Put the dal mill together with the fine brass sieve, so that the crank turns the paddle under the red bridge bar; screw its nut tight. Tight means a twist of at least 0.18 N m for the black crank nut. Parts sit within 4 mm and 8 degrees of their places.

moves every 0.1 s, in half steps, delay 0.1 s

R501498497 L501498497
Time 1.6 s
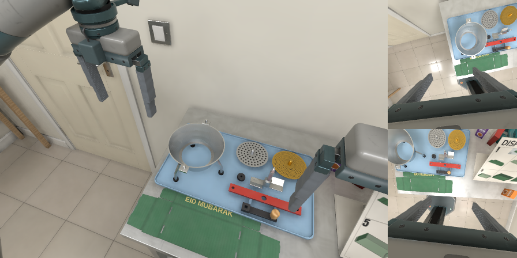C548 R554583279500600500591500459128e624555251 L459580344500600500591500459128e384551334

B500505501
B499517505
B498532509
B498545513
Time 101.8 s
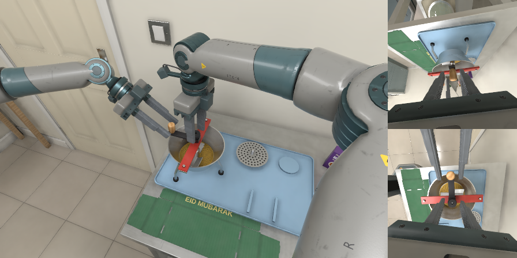C548 R499621357501600500552499585048e556543295 L480622364574562473534500594048e352577351

R501410496500486500500 L441448518
R501404496500482500500 L437444520
R501410496500482500500 L443448518
R503422497500484500500 L451454517
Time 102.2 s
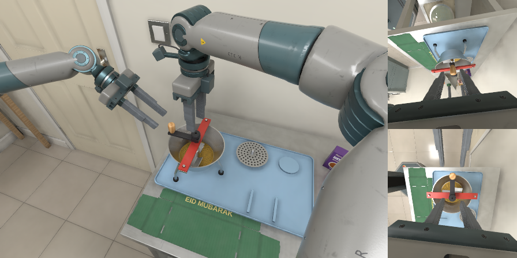C548 R499607357501600501545499589048e555537292 L470614367574562473534500594048e345575348

R503438497500488500500 L462464513
R503454497500492500500 L471474508
R501468497 L482482504
hold
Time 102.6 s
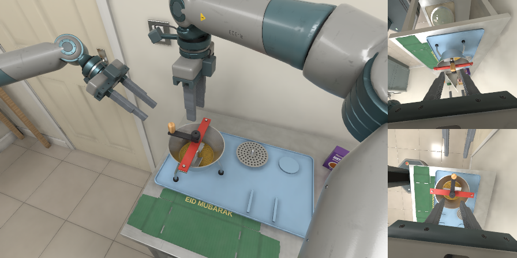C548 R499597357501600501539499592048e554533291 L464608369574562473534500594048e341574346

R501492496 L497494499
hold
hold
hold
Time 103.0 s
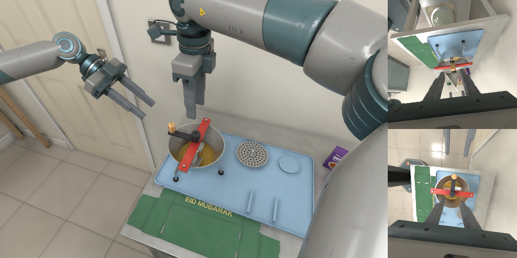C548 R499596357501600500539499592048e553532291 L463607370574562473534500594048e340574345

hold
hold
hold
hold
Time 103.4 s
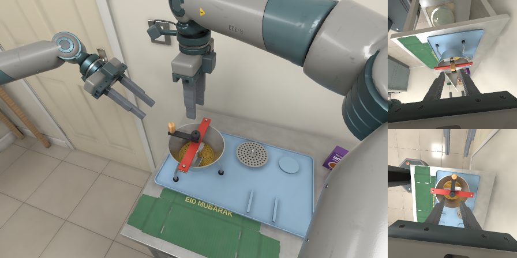C548 R499596357501600500539499592048e553532291 L463607370574562473534500594048e340574345

hold
hold
hold
hold
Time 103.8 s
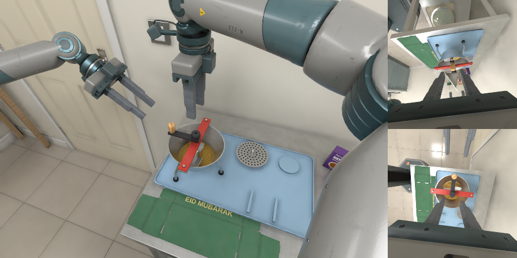C548 R499596357501600500539499592048e553532291 L463607370574562473534500594048e340574345

done
